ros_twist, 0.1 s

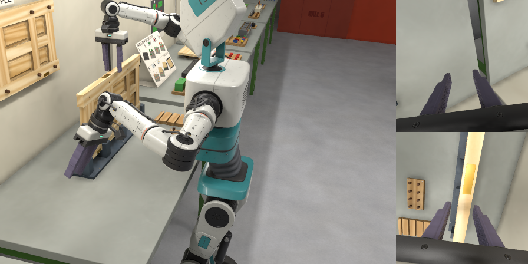R 522 -100 365, 0 -4 -100, 100 -1 0, 48. L 402 486 214, 39 28 -88, 10 93 34, 47. Base. Camera -203 1496 939, 18 -88 -45, -97 -23 6

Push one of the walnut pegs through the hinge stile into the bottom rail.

right_twist: {linear: {x: -0.130, y: 0.005, z: 0.032}, angular: {x: 0.00, y: 0.00, z: 0.00}}
right_gripper: {position: 0.048}
left_twist: {linear: {x: 0.000, y: 0.000, z: 0.000}, angular: {x: 0.00, y: 0.00, z: 0.00}}
left_gripper: {position: 0.047}
cmd_vel: {linear: {x: 0.000, y: 0.000}, angular: {z: 0.00}}
